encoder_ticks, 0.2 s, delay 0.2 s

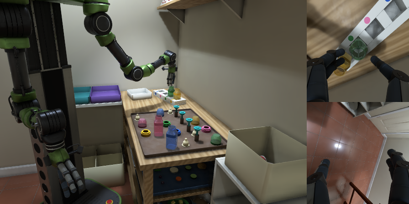R joints 14 -12 117 0 -103 0, 471 -319 856, 66 -17 -73, 71 -18 68, 126, tips 0 -75 146, 12 74 147, -12 74 147. L joints 73 31 80 -17 -75 -155, 231 828 949, -1 -1 -100, -16 99 -1, 58, tips 0 38 145, 12 -37 147, -12 -38 147. Torso joints 644. Base. Camera 994 -642 1350, -51 80 -32, 84 54 0
2210,1917,3382,2047,878,2050,126,0,-75,146,12,74,147,-12,74,147,2881,2406,2954,1853,1194,285,58,0,38,145,12,-37,147,-12,-38,147,644,0,0,2048

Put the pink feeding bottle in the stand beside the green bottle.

2210,1917,3382,2047,878,2050,126,0,-75,146,12,74,147,-12,74,147,2820,2307,3166,1862,1084,253,59,0,38,145,12,-37,147,-12,-38,147,644,0,0,2048
